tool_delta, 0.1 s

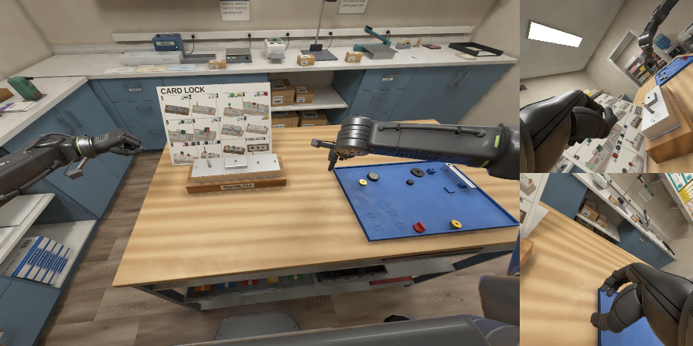R 232 415 415, 0 100 1, 38 -1 93, 34, tips 13 16 104, 20 63 105, 6 63 105, -8 33 56, -17 32 50. L -365 377 435, 59 73 34, -67 68 -30, 0, tips 29 -54 85, 17 -35 54, 4 -34 54, -8 -32 49, -19 -32 46. Base. Head -5 48. Camera 548, 0 75 67, 100 0 0

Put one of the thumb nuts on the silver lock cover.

R437501506501500519501t500500500i500500500m500500500r500500500l499500499 L500500500t500499500i500500500m500500500r500500501l500501500 B500500500
